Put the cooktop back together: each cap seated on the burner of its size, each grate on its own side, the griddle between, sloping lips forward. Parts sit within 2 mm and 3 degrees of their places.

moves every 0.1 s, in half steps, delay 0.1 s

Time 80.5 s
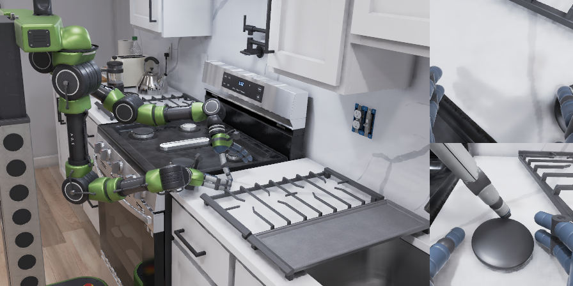C520 R510678645587530540545487412080t500449645i512545647m488546647e389680630 L527673664558580486453520414126t500575645i512426647m488426647e419631707

Lt500501500
Rt500502500
hold
hold
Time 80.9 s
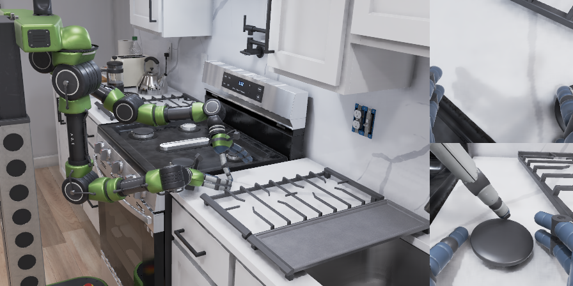C520 R510678644587530540545487412076t500453646i512545647m488546647e389680630 L527673664558580486453519414126t500574646i512426647m488426647e419631707

hold
hold
Lt500502499
hold
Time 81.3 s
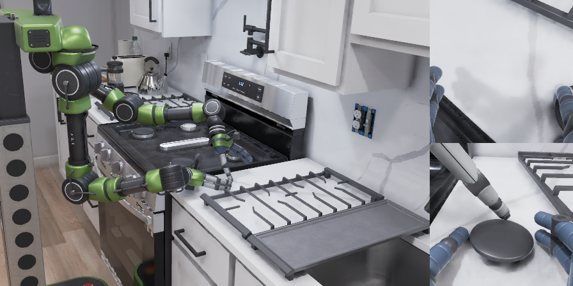C520 R510678644587530540545487412076t500453645i512545647m488546647e389680630 L527673664558580486453519414126t500574646i512426647m488426647e419631707

hold
R496498501500502500500
R496498501500506500500
R496498501500510500500
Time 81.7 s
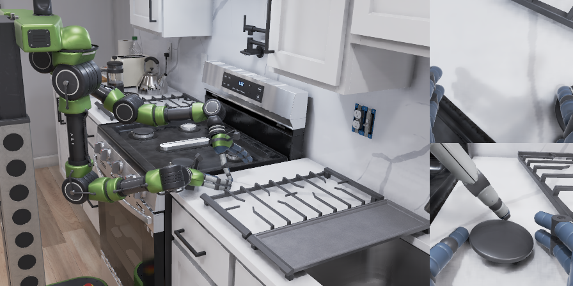C520 R510678644587530540545487412076t500453645i512545647m488546647e389680630 L527674664558580486453519414126t500575646i512426647m488426647e419631707

R496498501500512500500
R498498501500514500500
R498500501500512500500
R496500501500512500500
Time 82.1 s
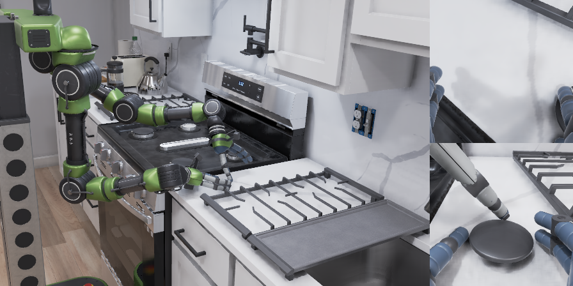C520 R510678644589530534540487409076t500453645i512545647m488546647e386680631 L527674664558580486453519414126t500575645i512426647m488426647e419631707

R496500501500512500500
R496498501500514500500
R496498501500514500500
R496498501499512498500
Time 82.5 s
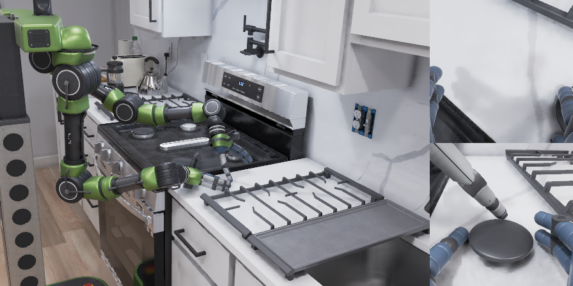C520 R510679644591531528533487407076t500453645i512545647m488546647e383679631 L527674664558580486453519414126t500576645i512426647m488426647e419631707

R498500501499512498500
R498500501500512500500
R498500501500512500500
R496498501500512500500
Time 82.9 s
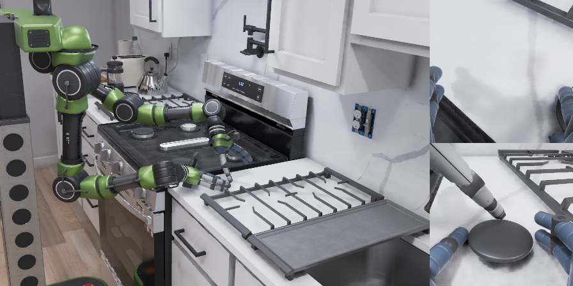C520 R510679644593530522527487404076t500453645i512545647m488546647e380679631 L527674664558580486453519414126t500576645i512426647m488426647e419631707

R496498501500512500500 Lt500499500
R496498501500510500500
hold
Lt500499501
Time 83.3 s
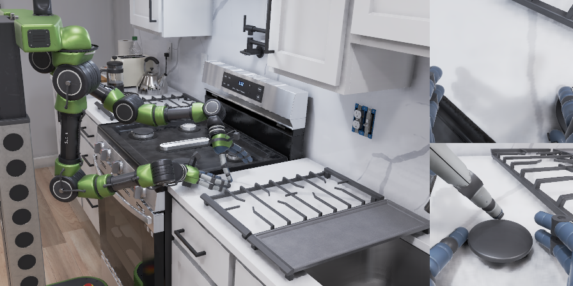C520 R510679644594531516520487403076t500453645i512545647m488546647e378679631 L527674664558580486453519414126t500576645i512426647m488426647e419631707

hold
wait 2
Lt500498501
Rt500509500i500492500m500492500
Rt500512500i500488500m500488500
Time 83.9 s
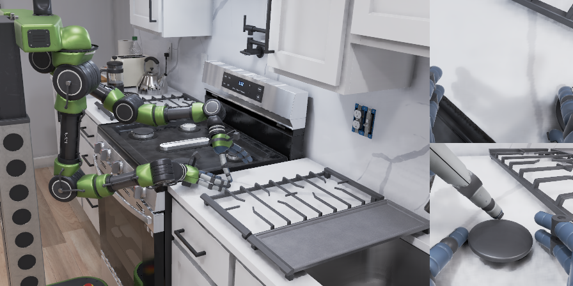C520 R510679644594530514519487403076t500453645i512545647m488546647e377679631 L527674664558580486452519414126t500576645i512426647m488426647e419631707

Rt500512500i500488500m500488500
Rt500501500i500501500m500500499
Rt500504500i500501500m500496500
Rt500509499i500499499m500492499 Lt500497501
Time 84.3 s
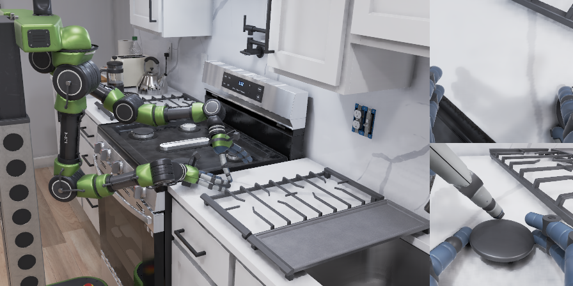C520 R510679644594531515519487403063t500458646i512535647m488542647e377679631 L527674664558580486452519414126t500576645i512426647m488426647e419631707

Rt500512498i500494499m500490499
hold
Rt500513499i500495500m500488499
Rt500512499
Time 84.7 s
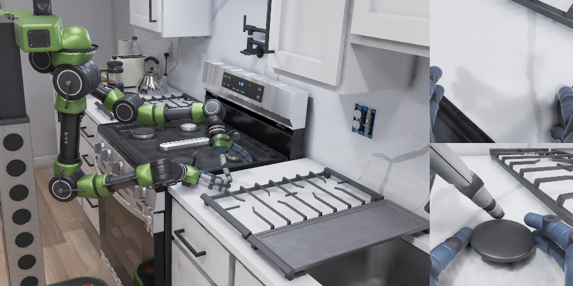C520 R510679644594531515519487403061t500459645i512533646m488542647e377679631 L527674664558580486452519414126t500576645i512426647m488426647e419631707

hold
Lt500496501
hold
hold
L500482504
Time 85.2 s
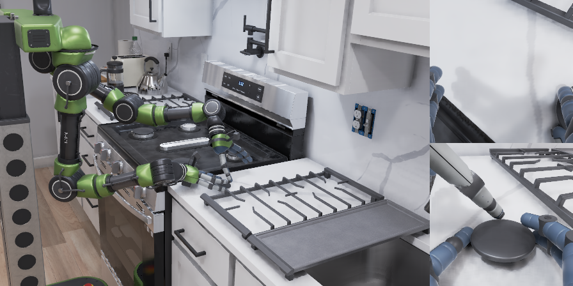C520 R510679644594531515519487403059t500460645i512530646m488542647e377679631 L527674664558580486453519414126t500574646i512426647m488426647e419631707

L501460508
L502436523t500501500
R498494501 L501424542t500502500
R499482503t500509499m500485498 L497420561t500503499
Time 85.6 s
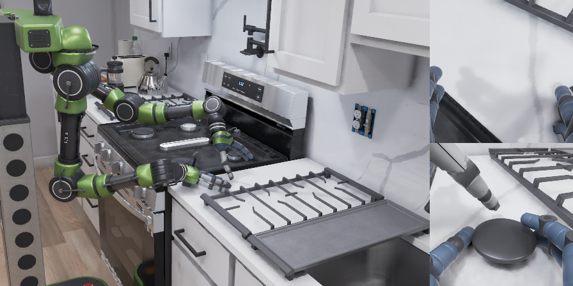C520 R510679644594531514519487403059t500461645i512530646m488543647e377679631 L527670665558580487453520414126t500572646i512426647m488426647e419631707

R499468503 L496420568
R498458501 L495430562
R496456501 L496444551
R496466500 L495464532
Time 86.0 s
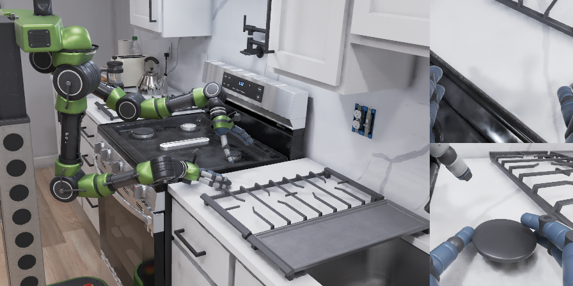C520 R510675644594531515519487403059t500461645i512530646m488543647e378679631 L527657675558580487453521414126t500575645i512426647m488426647e420630712

hold
hold
hold
hold
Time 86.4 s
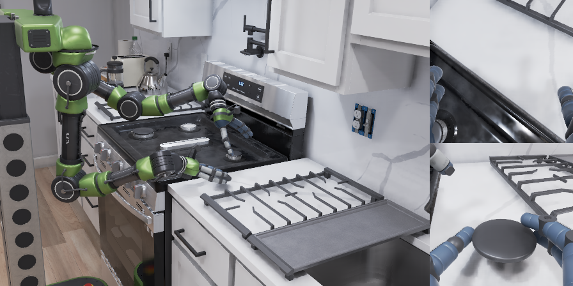C520 R510671644594531515519487403059t500461645i512530646m488543647e379679631 L527653679558580487453520414126t500575645i512426647m488426647e421629714

R494482513 L488494526498494501500
R485466527 L477490553496486501500
R468460551499496498500 L464484591494476502500
R450462572499492498500 L456480615493470503500
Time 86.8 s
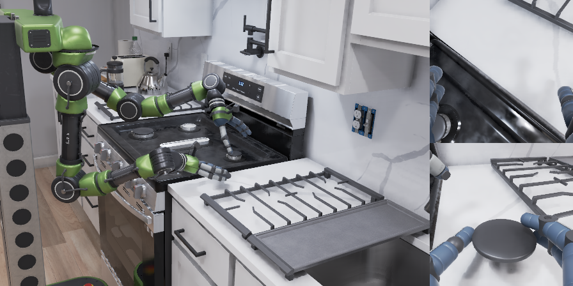C520 R509669646594531514519487403059t500461645i512530646m488543647e379679631 L526652683558581489456519412126t500575645i512426647m488426647e420631715

R436466586500490500500 L448478629491466504500
R429468595500488500500 L448476635491466504500
R427470596500488500500 L446476636491464505500
R428470598500488500500 L447476638491464505500
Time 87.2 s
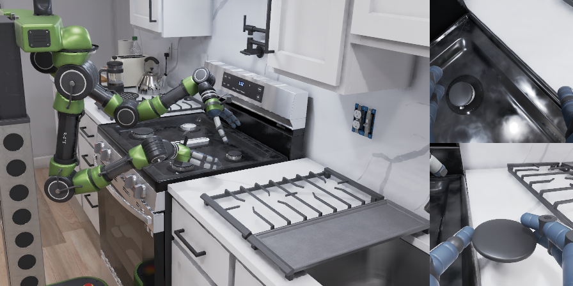C520 R500663660593531519524487404059t500461645i512530646m488543647e373678629 L518649704558581495472514405126t500575645i512426647m488426647e415641723

R430472599502488499500 L446476636491464505500
R434472602502488499500 L446476636491464504500
R440478606502488499500 L446478636491464504500
R447482610500488500500 L445478636491464504500
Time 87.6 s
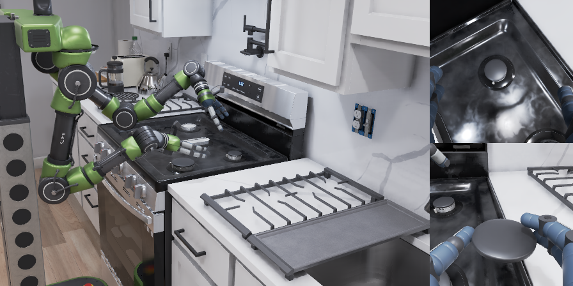C520 R489659676592531525530487405059t500461645i512530646m488543647e368677622 L510645726556583502492509401126t500575645i512426647m488426647e410646733

R455488613500488500500 L437480633493464503500
R463492617500486500500 L431478629492464501500
R467496617499486498500 L421480624491464499500
R470496618501486497500 L415482620490464497500
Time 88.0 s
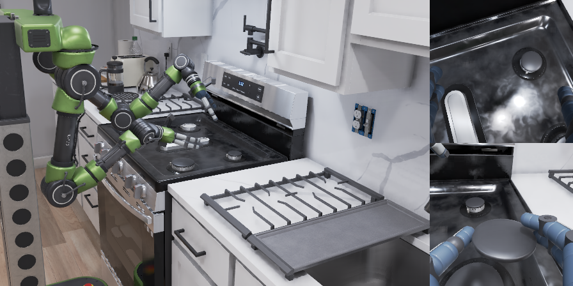C520 R482658694590531530536487408059t500461645i512530646m488543647e374677618 L501642747554583509511504401126t500575645i512426647m488426647e405650742

R471498620502488499500 L409482616490464497500
R471496620500488500500 L406482614490464497500
R471496620500488500500 L406484613490464497500
R471498620500488500500 L406484614490462497500
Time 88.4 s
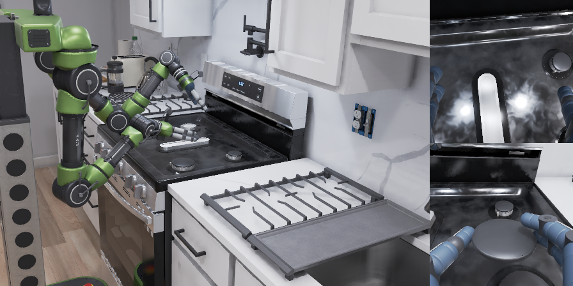C520 R478658714588530536541487410059t500461645i512530646m488543647e383679621 L487639766553583515531498405126t500575645i512426647m488426647e397655750

R471498620500488500500 L408484612490462497500
R471498620500488500500 L408482612490464497500
R472498619500488500500 L408484612490464497500
R474500619500488500500 L408482614490464495500
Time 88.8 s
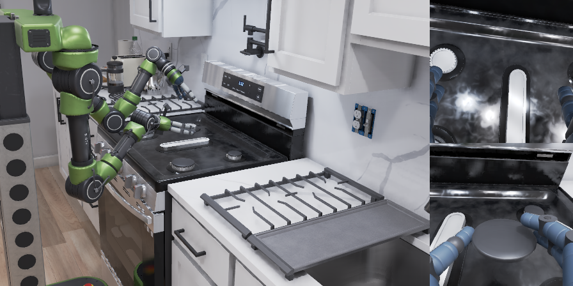C520 R474658733586530541547486413059t500461645i512530646m488543647e392680630 L472637785551583521549492413126t500575645i512426647m488426647e390658757

R481502618502488499500 L408482614490464495500
R485506619503488501500 L406484613490464495500
R491508619500488500500 L405486611490462497500
R496512619500488500500 L404490609490462497500
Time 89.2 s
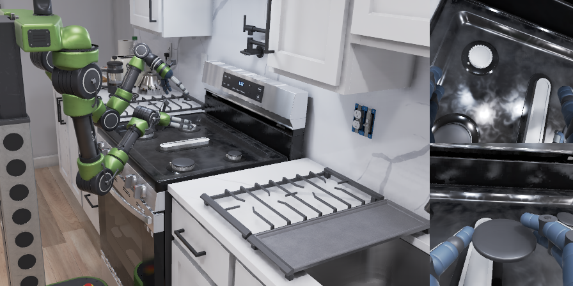C520 R471658753583530546552487416059t500461645i512530646m488543647e398679642 L457635803549583526565485426126t500575645i512426647m488426647e382659765

R500512620500488500500 L401498606490462497500
R500514620500488500500 L397508601488460496500
R502514619500488500500 L392520594488460496500
R501516617501490502500 L391528590487458494500
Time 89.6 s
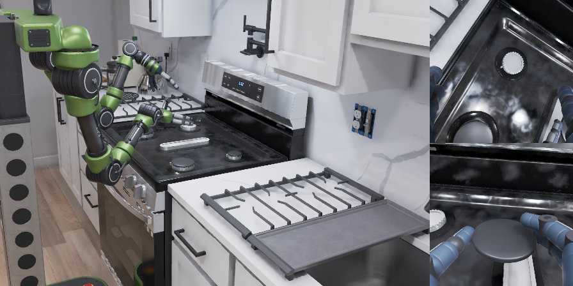C520 R471661773580530551557486419059t500461645i512530646m488543647e403675655 L442635821544584530579479442126t500575645i512426647m488426647e374660772

R501516617501490502500 L389532587487458494500
R503514616500490500500 L389536585485458495500
R504514618502488499500 L388536583485458495500
R504514618502488499500 L386540584485458495500
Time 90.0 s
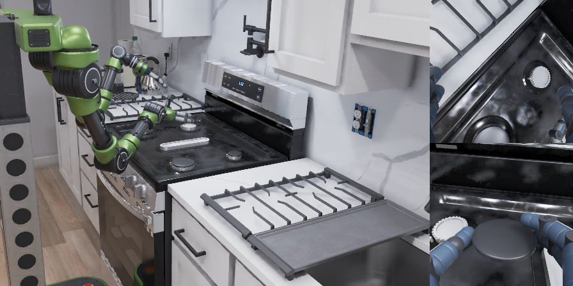C520 R472664792578530555561486422059t500461645i512530646m488543647e408669669 L424640836540586533589473464126t500575645i512426647m488426647e363663774

R503516616500488500500 L386540584485458495500
R503518614500490500500 L386538584485460495500
R501530604501492502500 L390538582485460495500
R498544591501494502500 L395536578486462497500
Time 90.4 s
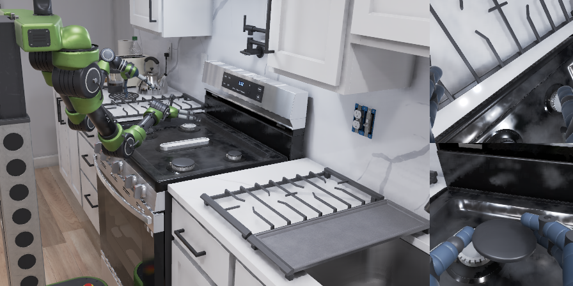C520 R472667812574530560565486426059t500461645i512530646m488543647e412660683 L406647850535588534594468487126t500575645i512426647m488426647e354665774

R494550564 L410530566489466498500
R494546541 L428522553493472498500
R496532519 L454512532495482498500
L475504514
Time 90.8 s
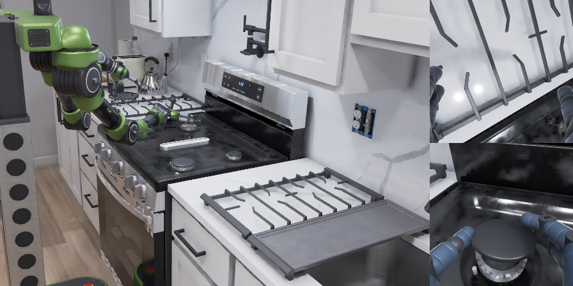C520 R472675823573530561567487427059t500461645i512530646m488543647e414650694 L392652861530589534594466507126t500575645i512426647m488426647e348665776

hold
hold
hold
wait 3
R500496496 L502498493
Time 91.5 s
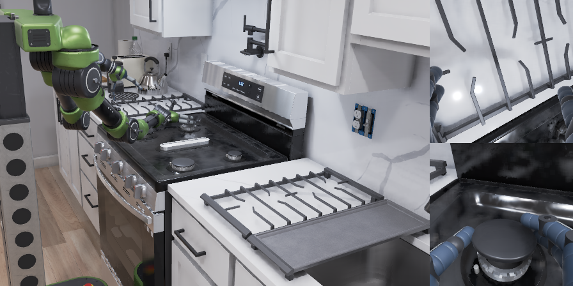C520 R472676824573530561567487427059t500461645i512530646m488543647e414649695 L390653862530589534593465509126t500575645i512426647m488426647e346665776

R500494494
hold
hold
R499498496
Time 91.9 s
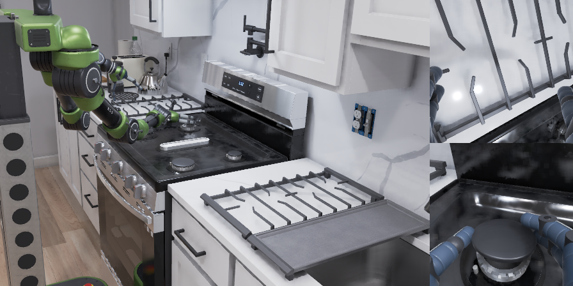C520 R472676824573530561567487427059t500461645i512530646m488543647e414649695 L390653862530589534593465509126t500575645i512426647m488426647e346665776

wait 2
R499508496
R500516494
R500522494
R500520496
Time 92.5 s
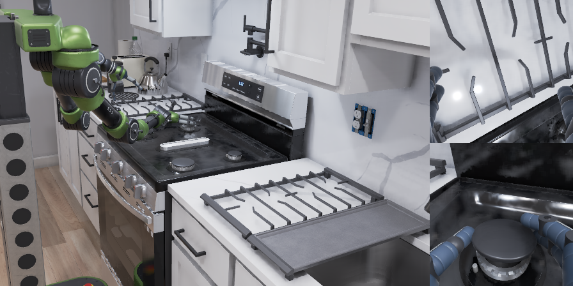C520 R472677824573531561567487427059t500461645i512530646m488543647e414649695 L390653862530589534593465509126t500575645i512426647m488426647e347665776

R499518496
R499514496
hold
hold
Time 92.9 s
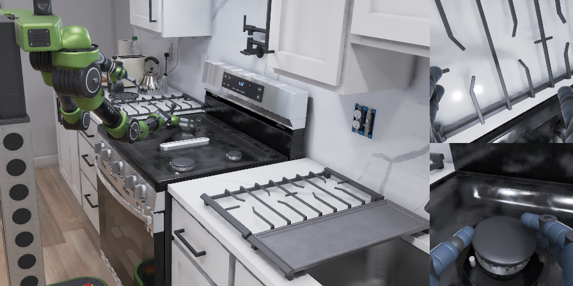C520 R472681823573530561567487427059t500461645i512530646m488543647e415649695 L390653862530589534593465509126t500575645i512426647m488426647e347665776

R499500496
hold
hold
hold
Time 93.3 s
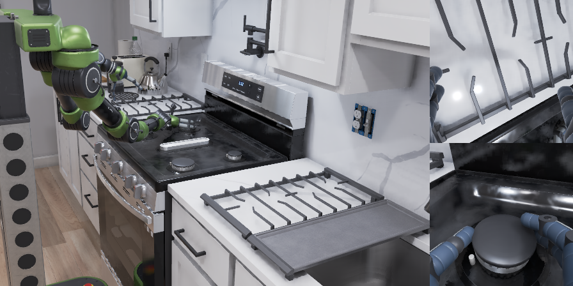C520 R472681823573530561567487427059t500461645i512530646m488543647e415648695 L390653862530589534593465509126t500575645i512426647m488426647e347665776

Rt500505500m500492500
Rt500499500m500500501
Rt500498500i500502500m500501500
Rt500497500i500503500m500502500
Rt500496500i500505500m500503500
Rt500493500i500513500m500508500
Rt500493500i500515501
Rm500503499
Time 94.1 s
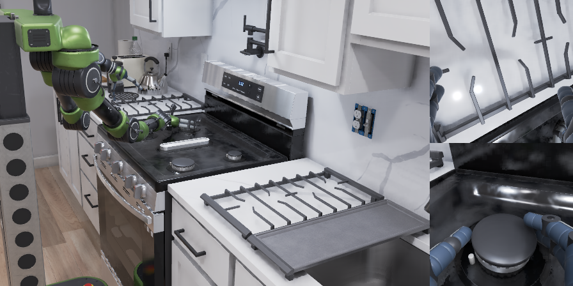C520 R472682823573530561567487427069t500456645i512535646m488548647e415649695 L390653862530589534593465509126t500575645i512426647m488426647e347665776

Ri500507500m500498499
Rm500496500
Rm500497500
hold
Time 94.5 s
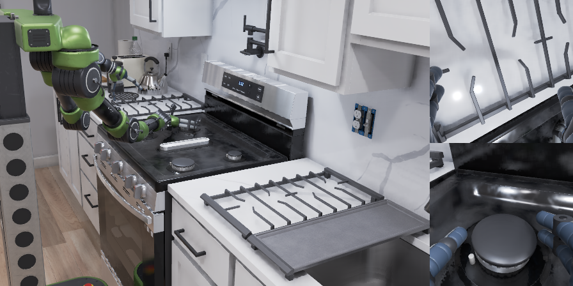C520 R472682823573530561567487427080t500451645i512547647m488549647e415649695 L390653862530589534593465509126t500575645i512426647m488426647e347665776

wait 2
R500492496
R500468494
R501438491
R504410477500502500500
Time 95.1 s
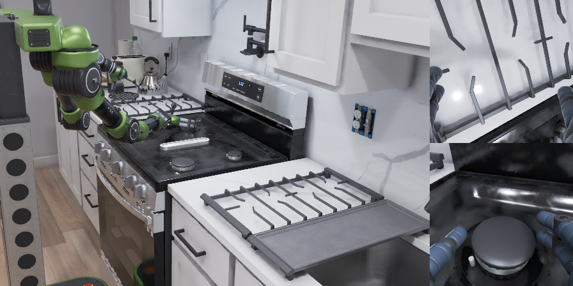C520 R472679823573530561567487427080t500451645i512548647m488548647e415649695 L390653862530589534593465509126t500575645i512426647m488426647e347665776

R511398455500506500500
R518418418500514500500
R526448388500520500500
R531476367500524500500
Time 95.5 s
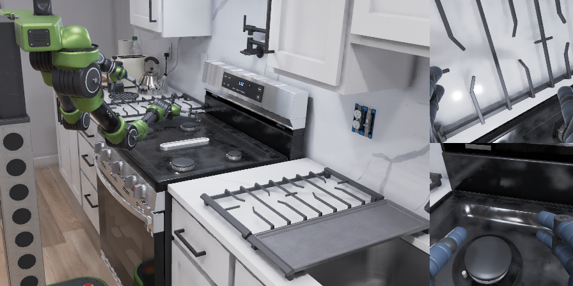C520 R474666816575531559564487425080t500451645i512548647m488548647e414654690 L390653862530589533593465509126t500575645i512426647m488426647e347665776

R534488357500526500500
R537494354500526500500
R537496354500526500500
R537498354500526500500
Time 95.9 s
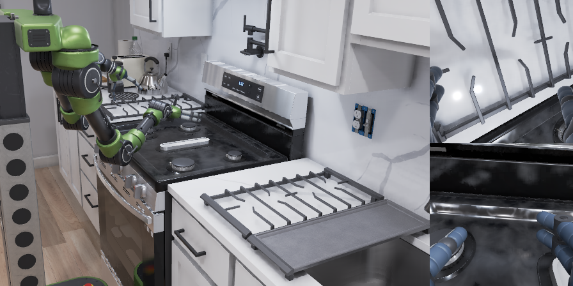C520 R480663793582531548554487417080t500451645i512548647m488548647e411665676 L390653862530589533593465509126t500575645i512426647m488426647e347665776

R535498354500526500500
R535498354500526500500
R535496354500526500500
R535498354500526500500
